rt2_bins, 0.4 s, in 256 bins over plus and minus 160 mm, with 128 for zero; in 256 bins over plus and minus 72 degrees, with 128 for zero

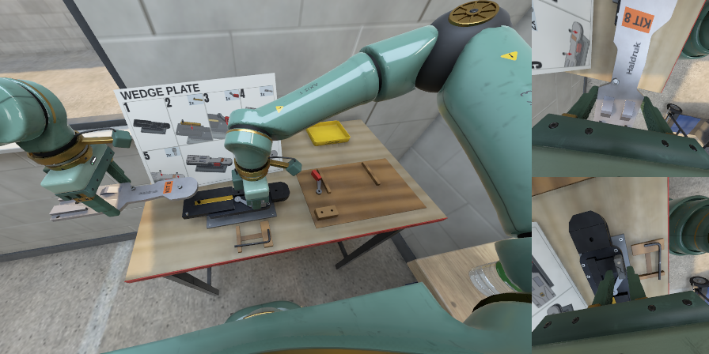R 389 -27 81, 0 0 -100, -100 -2 0, 23. L 418 277 142, 0 0 -100, -100 -2 0, 74. Base. Head -10 52. Camera 151 -13 481, 61 -11 -79, -17 -98 0

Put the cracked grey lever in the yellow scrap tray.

0 128 127 123 128 128 128 201 128 128 128 128 128 128 107 128 128 128 128 128
